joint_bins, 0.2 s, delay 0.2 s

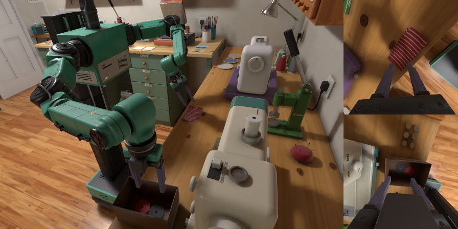R joints 71 55 -52 47 -113 98 -112, 513 -428 898, 0 0 -100, -99 -14 0, 56. L joints 98 46 -115 114 -118 71 28, 426 145 818, 37 14 -92, -66 -66 -36, 37. Torso joints 714. Camera 715 -684 1330, -36 75 -56, 92 39 -7

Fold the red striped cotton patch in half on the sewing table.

128 128 128 128 128 128 128 178 121 130 137 105 153 130 136 138 128
